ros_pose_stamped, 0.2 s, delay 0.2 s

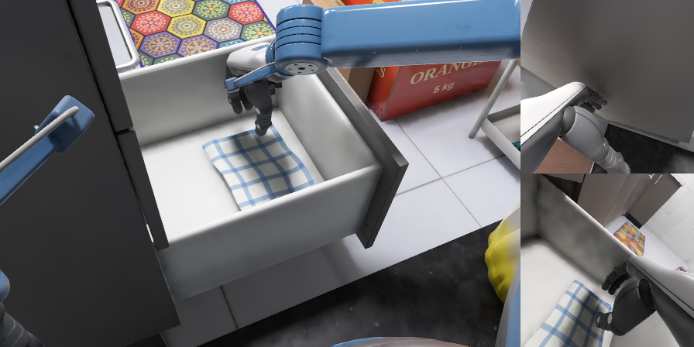R 482 -572 245, -2 3 -100, 77 -64 -3, 54, tips 21 29 177, 33 104 178, 9 104 178, -14 57 94, -30 56 85. L 508 -3 529, 0 0 -100, -100 0 0, 136, tips 21 16 175, 30 -149 177, 6 -149 178, -18 -150 173, -40 -147 146. Camera 236 22 911, 21 -56 -80, -93 -37 2
right_pose: {position: {x: 0.4821, y: -0.5715, z: 0.2452}, orientation: {x: -0.906, y: -0.422, z: 0.005, w: 0.017}}
right_gripper: {position: 0.0541}
right_thumb: {thumb_x: 0.0210, thumb_y: 0.0286, thumb_z: 0.1767}
right_index: {index_x: 0.0333, index_y: 0.1039, index_z: 0.1779}
right_middle: {middle_x: 0.0091, middle_y: 0.1042, middle_z: 0.1778}
right_ring: {ring_x: -0.0139, ring_y: 0.0572, ring_z: 0.0943}
right_little: {little_x: -0.0297, little_y: 0.0555, little_z: 0.0848}
left_pose: {position: {x: 0.5084, y: -0.0034, z: 0.5288}, orientation: {x: 0.708, y: -0.707, z: 0.002, w: 0.000}}
left_gripper: {position: 0.1363}
left_thumb: {thumb_x: 0.0215, thumb_y: 0.0157, thumb_z: 0.1752}
left_index: {index_x: 0.0299, index_y: -0.1486, index_z: 0.1769}
left_middle: {middle_x: 0.0057, middle_y: -0.1491, middle_z: 0.1779}
left_ring: {ring_x: -0.0177, ring_y: -0.1498, ring_z: 0.1726}
left_little: {little_x: -0.0398, little_y: -0.1471, little_z: 0.1458}

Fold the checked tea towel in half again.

right_pose: {position: {x: 0.4888, y: -0.5787, z: 0.1804}, orientation: {x: -0.912, y: -0.410, z: 0.007, w: 0.009}}
right_gripper: {position: 0.0544}
right_thumb: {thumb_x: 0.0211, thumb_y: 0.0284, thumb_z: 0.1767}
right_index: {index_x: 0.0333, index_y: 0.1032, index_z: 0.1778}
right_middle: {middle_x: 0.0091, middle_y: 0.1035, middle_z: 0.1778}
right_ring: {ring_x: -0.0140, ring_y: 0.0572, ring_z: 0.0947}
right_little: {little_x: -0.0293, little_y: 0.0555, little_z: 0.0847}
left_pose: {position: {x: 0.5086, y: -0.0034, z: 0.5285}, orientation: {x: 0.707, y: -0.707, z: 0.001, w: 0.000}}
